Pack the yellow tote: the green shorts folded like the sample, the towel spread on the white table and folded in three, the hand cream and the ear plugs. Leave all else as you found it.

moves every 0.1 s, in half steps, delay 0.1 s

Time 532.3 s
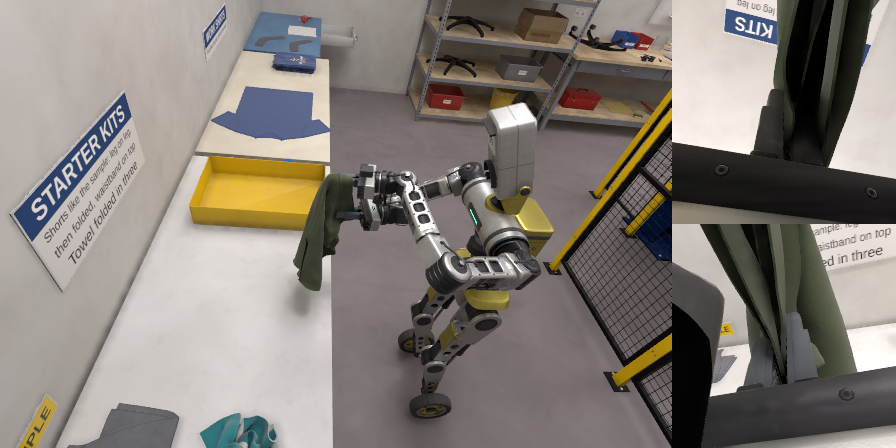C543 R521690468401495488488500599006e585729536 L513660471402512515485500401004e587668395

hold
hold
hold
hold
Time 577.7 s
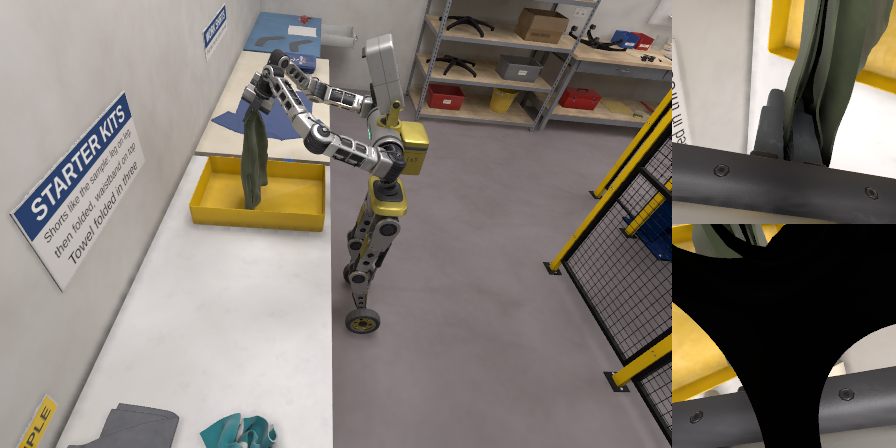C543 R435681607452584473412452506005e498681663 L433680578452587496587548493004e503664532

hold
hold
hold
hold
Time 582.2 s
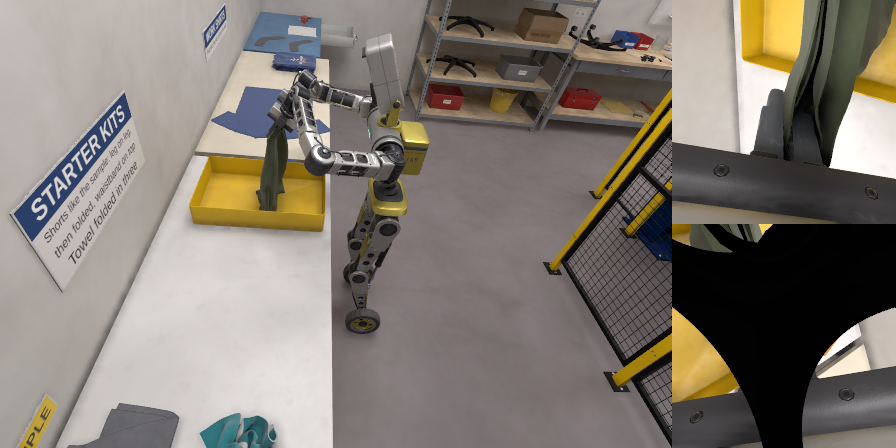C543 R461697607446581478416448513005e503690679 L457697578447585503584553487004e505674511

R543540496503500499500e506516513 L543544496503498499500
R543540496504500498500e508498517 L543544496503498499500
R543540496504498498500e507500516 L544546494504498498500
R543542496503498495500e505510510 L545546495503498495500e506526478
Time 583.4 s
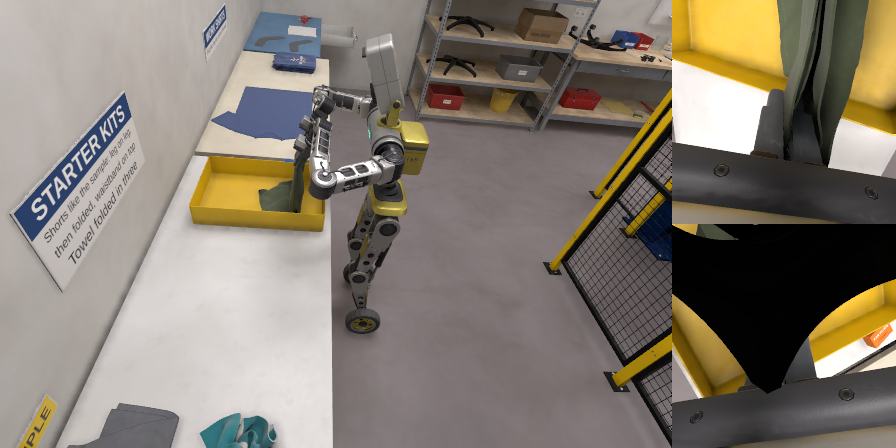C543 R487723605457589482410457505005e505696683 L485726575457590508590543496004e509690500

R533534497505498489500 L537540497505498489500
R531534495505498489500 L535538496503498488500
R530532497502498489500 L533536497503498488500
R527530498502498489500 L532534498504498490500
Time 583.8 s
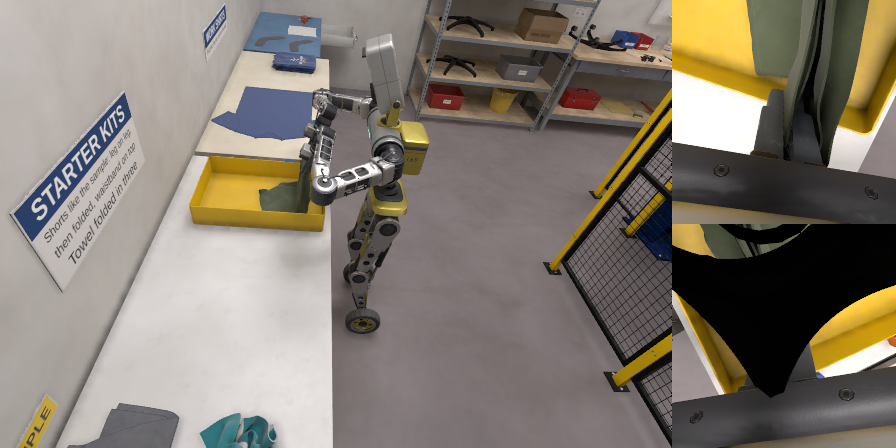C543 R494731604464592484407464502005e504700682 L492735575465593510593536498004e511695498

R525528497504498490500 L530532497504498490500
R524524496504498490500 L525528497502498489500
R515514498502498492500 L517516499
hold
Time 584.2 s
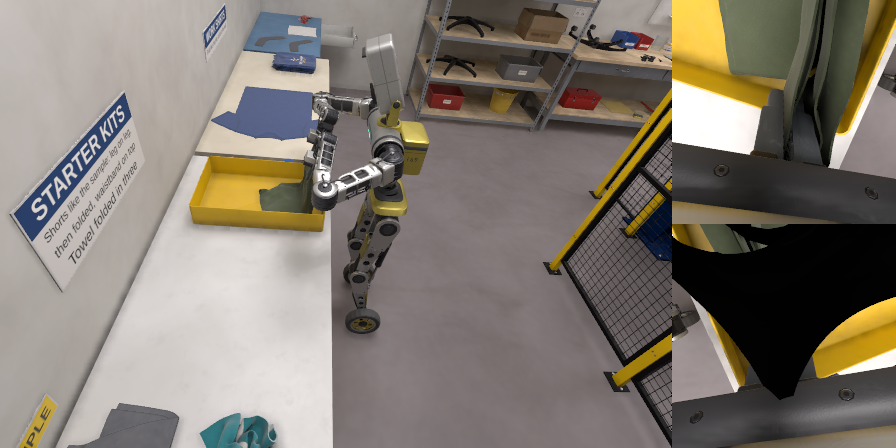C543 R499736603470594486405470500005e504702680 L497740574470595511595530500004e512698497

L500500500
hold
hold
hold
hold
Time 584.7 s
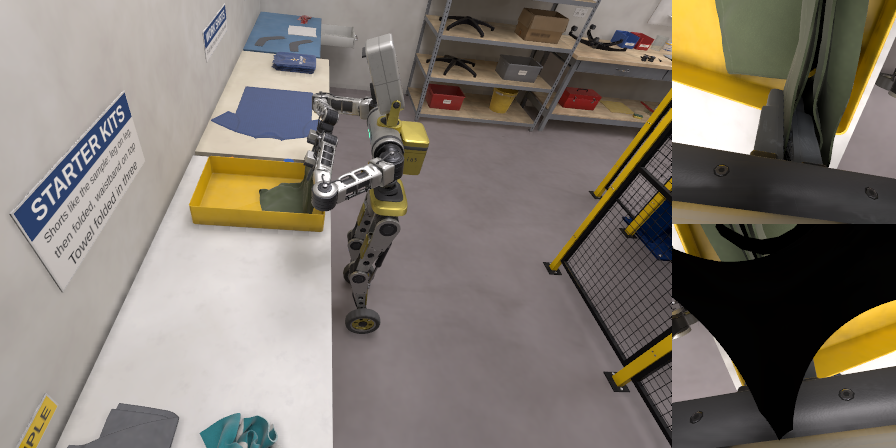C543 R499736603471595486404471500005e504702680 L497740574470595511595530500004e512698497

R492484502497500501500 L492482502
R484466504 L485464502499498502500
R478456505497500501500 L478454505497498501500
R475456506496500502500 L476454504497500501500
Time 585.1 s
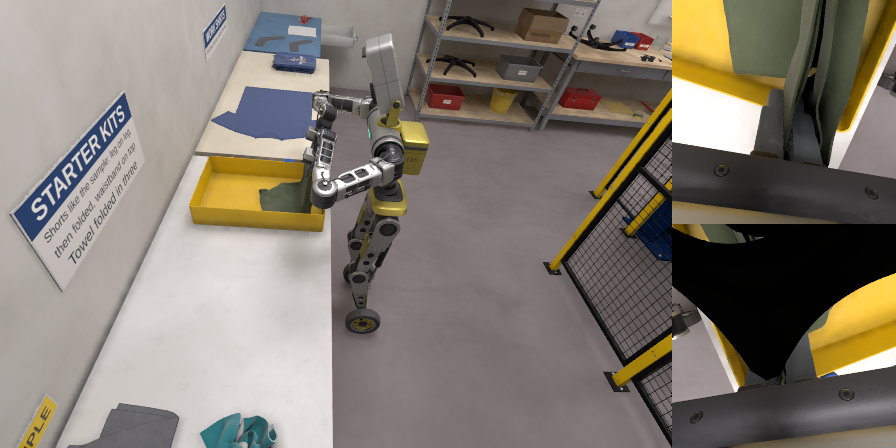C543 R496730604470594484405470500005e504699681 L495734575470595509595530501004e510695499

R471454506 L472452504496500502500
R469452505498500503500 L469448505495500504500
R466450505497500505500 L465446507497500505500
R463450508496500507500 L461446507497500505500
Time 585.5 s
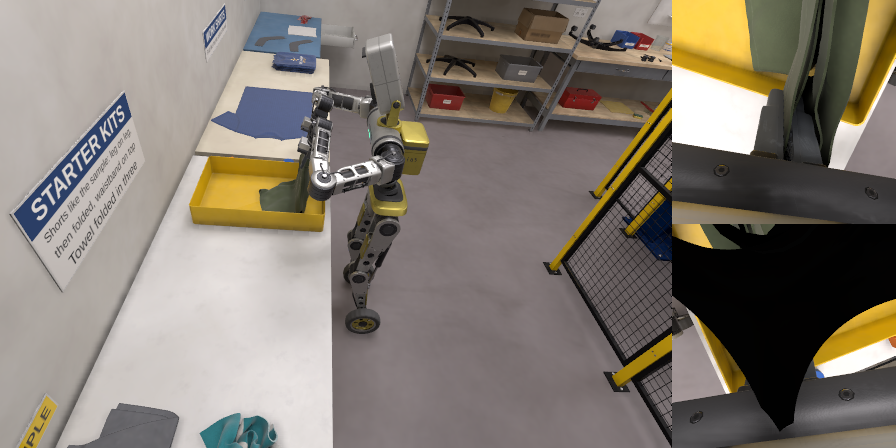C543 R489720605468593482405468501005e504695682 L488723576468594507595533500004e508688502

R458448507496500507500 L458446507497500505500
R456448506496500507500 L455444508496500507500
R454448507496500507500 L452444506498500508500
R451448507498500508500 L449446506498502508500
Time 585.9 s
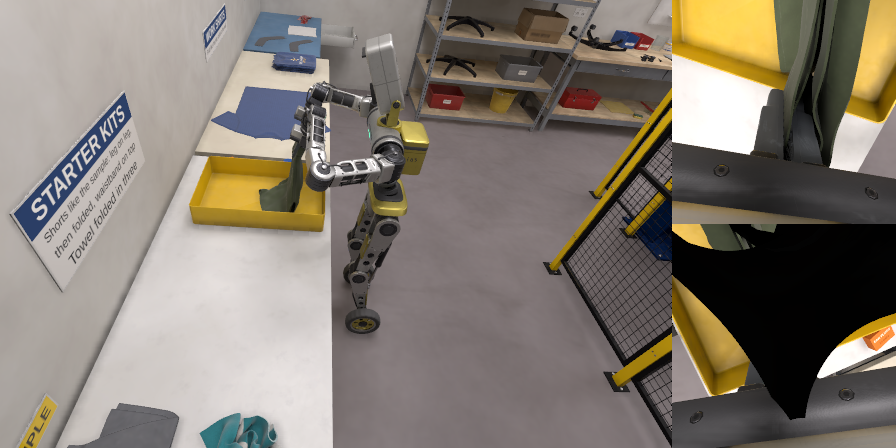C543 R480709606464591479407463502005e504690683 L478711577464593505593537499004e506682506

R445446509498502511500 L444446508496502510500e496468518
R443446509497502512500 L440442510497502512500e496464521
R440444510497502512500 L435440510499502513500e497466524
R434442511498502515500 L431440509498502515500
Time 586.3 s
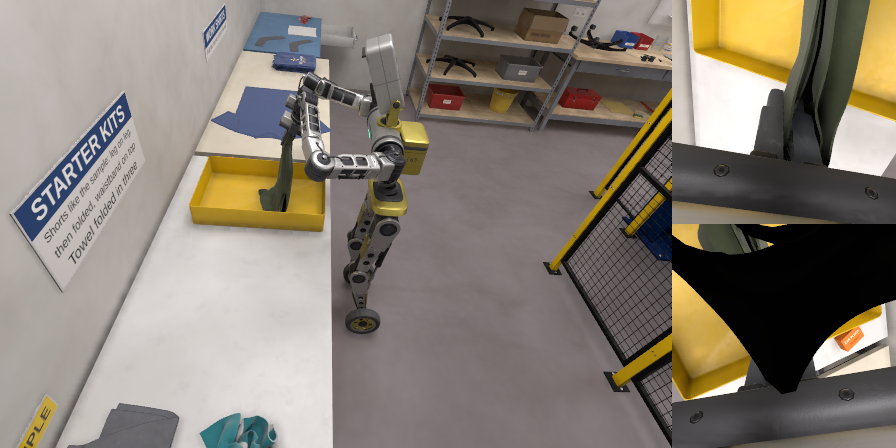C543 R468698608457587478410456504005e504685682 L466699579457590504590543496004e505675511

R430442511498504518500 L425440511498502518500
R427444512497504520500 L423442511500502519500
R425450511497504520500 L421448510500502519500
R423458511499502521500 L421456510499504521500
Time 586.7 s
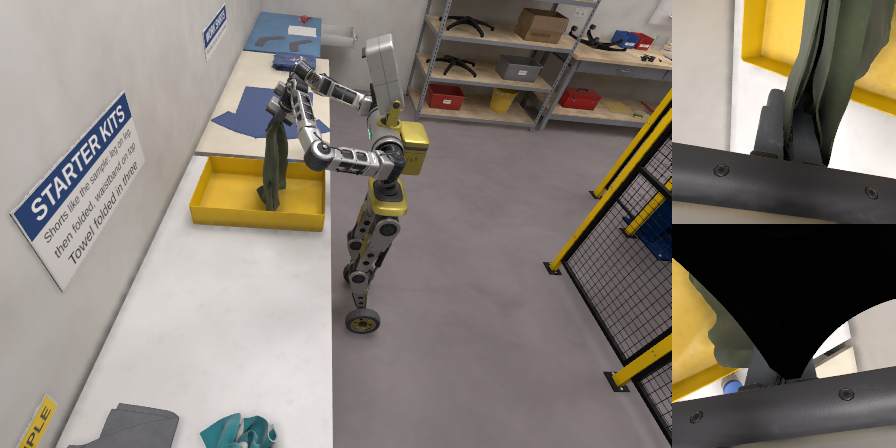C543 R452686610446581478416446506005e504680680 L449687581446584503584554495004e504670518

R424468510502502520500e497486489 L421466510499504521500
R424476510502502520500e497486489 L421474510502502520500
R427484509502502520500 L422484509502502520500
R427492509502502520500 L424492510502502520500
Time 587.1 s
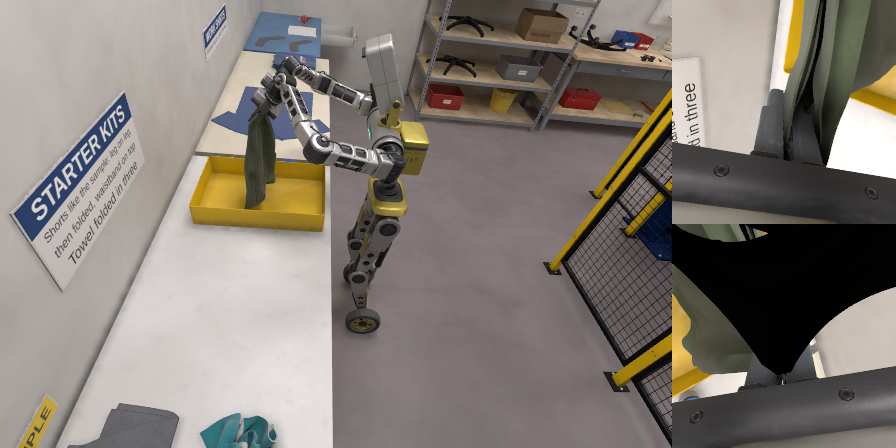C543 R436681612435573479425435507005e503678677 L432681583435576504576565493004e503668524

R428496507502502520500 L425494508502502520500
R429496506500502519500 L427494509505502519500
R430496507500502519500 L429496508505502519500
R433498506503502518500 L430498507503502518500e495506527
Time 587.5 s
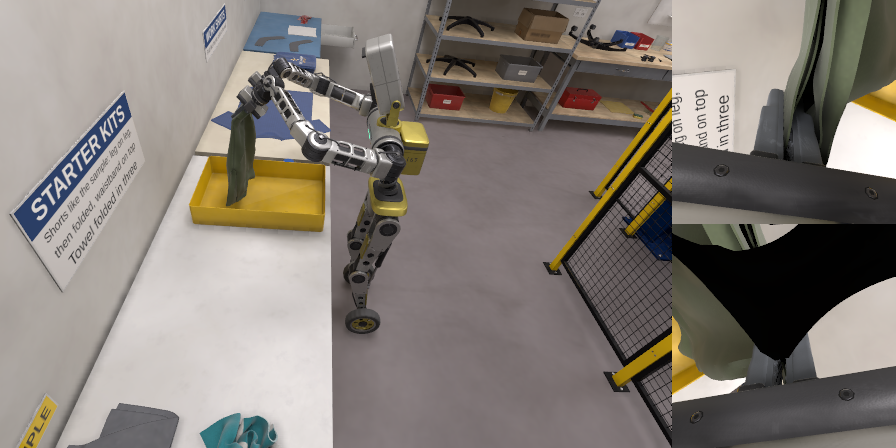C543 R420680613426564481434425507005e501679673 L417680584426567507567574493004e501670530

R436500505503502518500 L433500506501500517500e498504529
R439500505501500517500 L436500505503500518500
R441502504501500517500 L440502506503502518500
R444502503501500517500 L443504505502502515500
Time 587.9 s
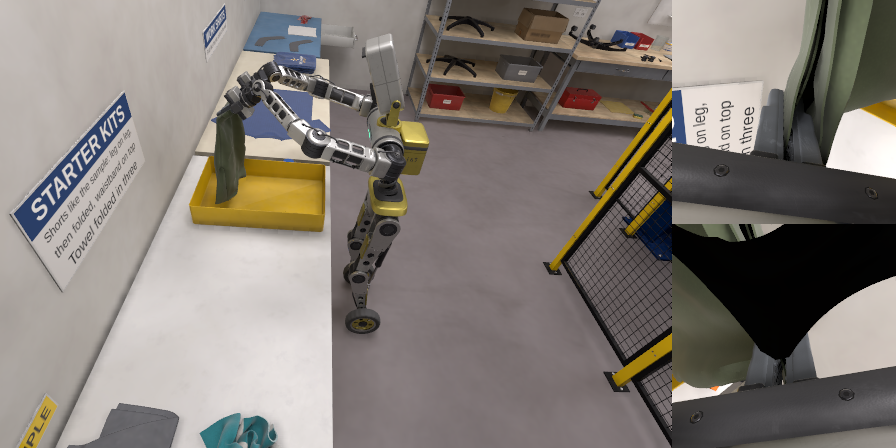C543 R407680614419555482443418506005e500680668 L403680585419558508557582494004e500672537

R449504504502500515500 L446504504502500515500
R456504503502500513500 L453504504503500514500
R473502502 L472504504502500508500
R491500499500502504500
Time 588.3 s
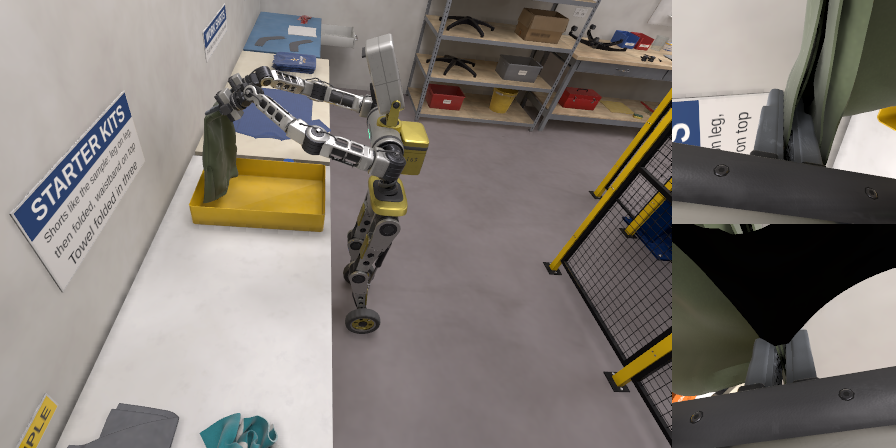C543 R397681615414549483450414505005e499681664 L393681585414551508550586495004e500674546

hold
hold
hold
hold
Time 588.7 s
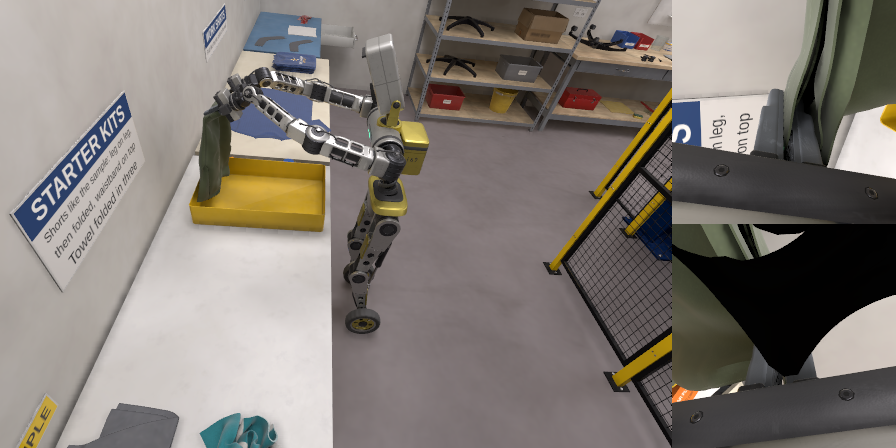C543 R397681615414548483451413506005e499682664 L393681586414550508550586495004e500674546

hold
hold
hold
hold
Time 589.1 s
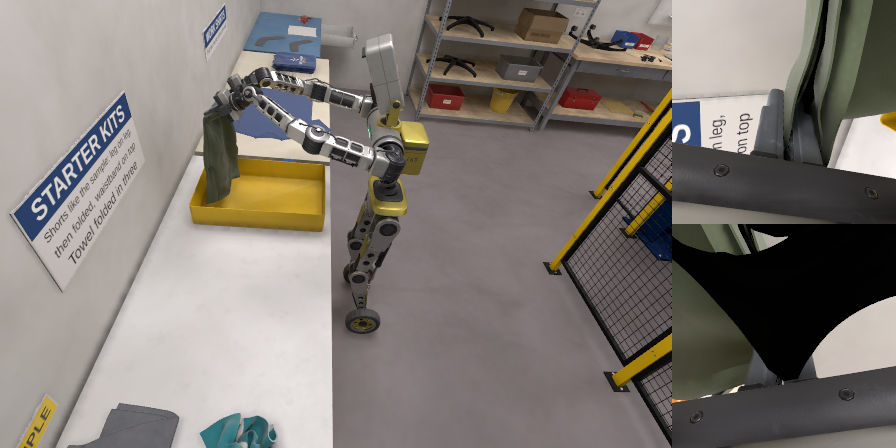C543 R397681615414548483450413506005e499682664 L393682586414550508550586495004e500674546

hold
hold
hold
hold
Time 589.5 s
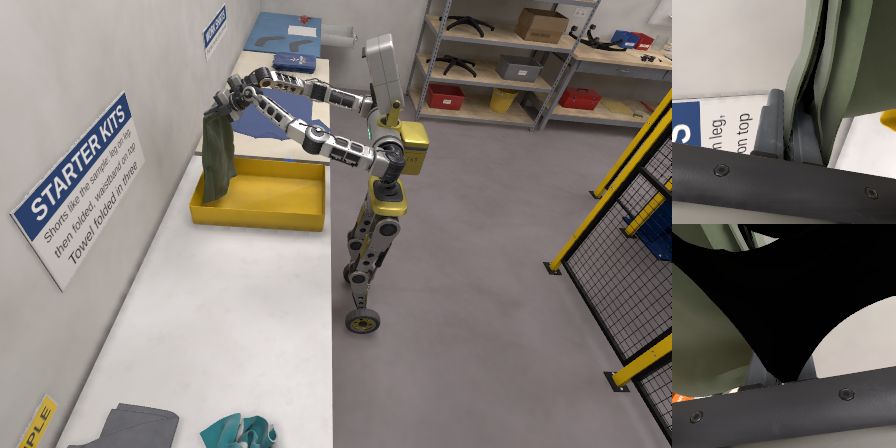C543 R397681615414548483451413506005e499682664 L393682586414550508550586495004e500674546

hold
hold
hold
hold
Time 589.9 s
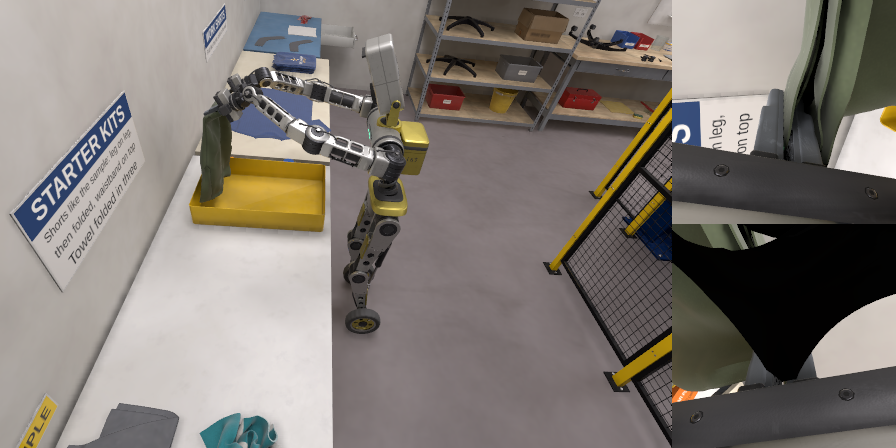C543 R397681615414548483451413506005e499682664 L393682586414550508550586495004e500674546

hold
hold
hold
hold
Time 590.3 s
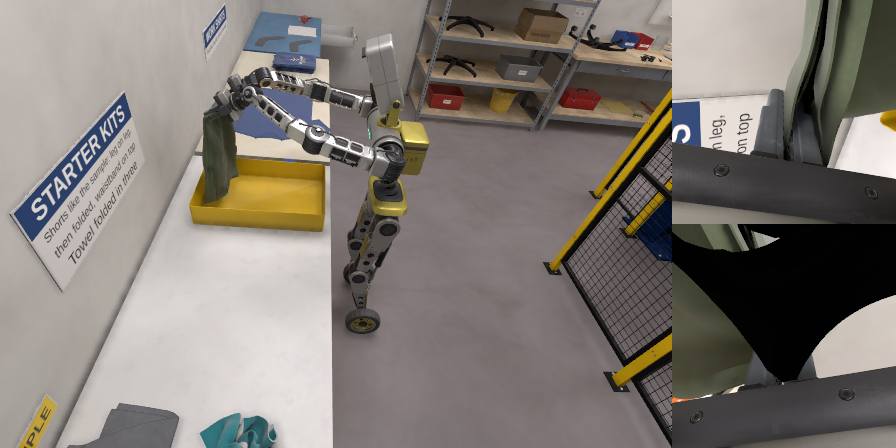C543 R397681615414548483451413506005e499682664 L393682586414550508550586495004e500674546

hold
hold
hold
hold
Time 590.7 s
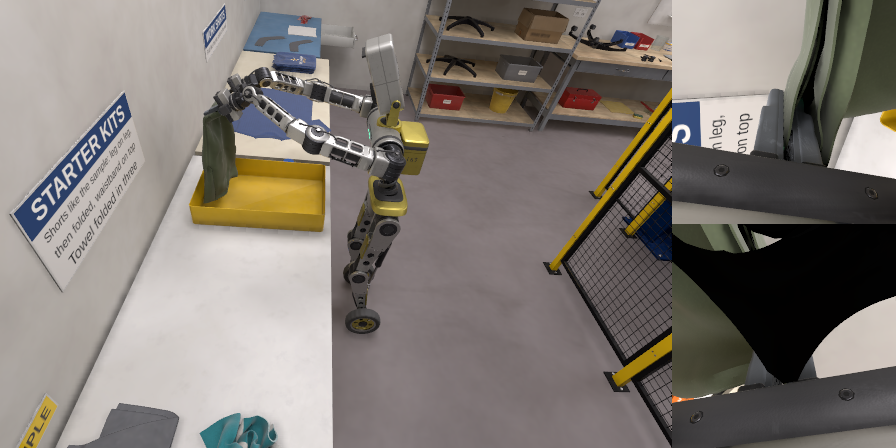C543 R397681615414548483451413506005e499682664 L393682586414550508550586495004e500674546

hold
hold
hold
hold
